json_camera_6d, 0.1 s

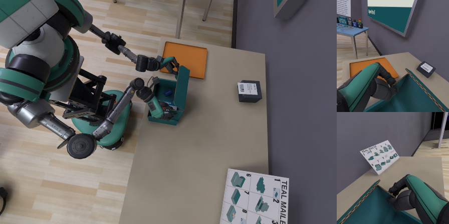R 22 3 834, 73 16 67, 9 94 -32, 0, tips 18 39 124, 26 54 126, 7 51 125, -10 43 56, -22 42 51. L 58 -212 907, 66 52 54, -41 85 -32, 0, tips 16 -37 124, 19 -51 126, 6 -49 125, -10 -43 56, -22 -42 51. Base. Camera 1756, 5 -33 -94
{"right": {"position": [0.022, 0.003, 0.834], "rotation": [0.682, -0.287, -0.673, 0.086, 0.945, -0.316], "gripper": 0.000, "thumb": [0.018, 0.039, 0.124], "index": [0.026, 0.054, 0.126], "middle": [0.007, 0.051, 0.125], "ring": [-0.010, 0.043, 0.056], "little": [-0.022, 0.042, 0.051]}, "left": {"position": [0.058, -0.212, 0.907], "rotation": [0.631, 0.013, -0.776, -0.410, 0.854, -0.320], "gripper": 0.000, "thumb": [0.016, -0.037, 0.124], "index": [0.019, -0.051, 0.126], "middle": [0.006, -0.049, 0.125], "ring": [-0.010, -0.043, 0.056], "little": [-0.022, -0.042, 0.051]}, "base": [0.000, 0.000, 0.000]}

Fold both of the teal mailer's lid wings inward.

{"right": {"position": [0.022, 0.000, 0.836], "rotation": [0.686, -0.293, -0.666, 0.100, 0.944, -0.313], "gripper": 0.000, "thumb": [0.018, 0.045, 0.122], "index": [0.024, 0.050, 0.124], "middle": [0.007, 0.049, 0.124], "ring": [-0.010, 0.043, 0.056], "little": [-0.021, 0.041, 0.051]}, "left": {"position": [0.058, -0.209, 0.907], "rotation": [0.631, 0.017, -0.776, -0.419, 0.848, -0.323], "gripper": 0.000, "thumb": [0.016, -0.043, 0.122], "index": [0.020, -0.047, 0.125], "middle": [0.006, -0.047, 0.124], "ring": [-0.010, -0.043, 0.056], "little": [-0.022, -0.042, 0.050]}, "base": [0.000, 0.000, 0.000]}
